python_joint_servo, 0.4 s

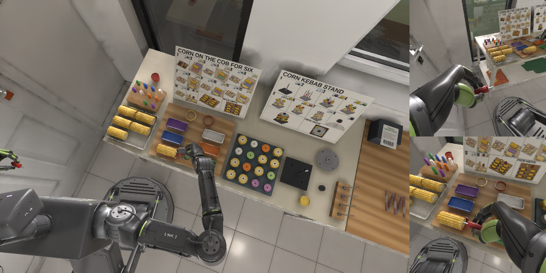R joints 43 106 -65 118 111 -38 31, 336 -378 109, -15 58 -80, 92 -22 -33, 11, tips 15 34 124, 24 62 126, 6 60 125, -10 43 56, -22 41 51. L joints 69 134 -74 136 143 -51 -19, 211 324 228, -12 -52 -85, -97 24 -1, 12, tips 15 -32 124, 24 -59 126, 6 -59 125, -10 -43 56, -22 -42 51. Torso joints 354. Base. Camera 148 -497 1159, 26 3 -96, 9 -100 0
right.servo_j([0.757, 1.843, -1.129, 2.059, 1.931, -0.658, 0.543])
right.gripper.move(0.011)
right.move_thumb(0.015, 0.034, 0.124)
right.move_index(0.024, 0.062, 0.126)
right.move_middle(0.006, 0.060, 0.125)
right.move_ring(-0.010, 0.043, 0.056)
right.move_little(-0.022, 0.041, 0.051)
left.servo_j([1.200, 2.341, -1.286, 2.381, 2.502, -0.893, -0.326])
left.gripper.move(0.012)
left.move_thumb(0.015, -0.032, 0.124)
left.move_index(0.024, -0.059, 0.126)
left.move_middle(0.006, -0.059, 0.125)
left.move_ring(-0.010, -0.043, 0.056)
left.move_little(-0.022, -0.042, 0.051)
torso.move(0.354)
base.move(0.000, 0.000, 0.000)

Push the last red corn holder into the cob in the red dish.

right.servo_j([0.757, 1.839, -1.129, 2.053, 1.933, -0.659, 0.539])
right.gripper.move(0.000)
right.move_thumb(0.017, 0.047, 0.120)
right.move_index(0.023, 0.053, 0.123)
right.move_middle(0.007, 0.055, 0.123)
right.move_little(-0.021, 0.041, 0.051)
left.servo_j([1.197, 2.339, -1.282, 2.382, 2.501, -0.890, -0.322])
left.gripper.move(0.000)
left.move_thumb(0.016, -0.045, 0.120)
left.move_index(0.023, -0.053, 0.123)
left.move_middle(0.005, -0.053, 0.122)
base.move(0.001, -0.005, -0.019)
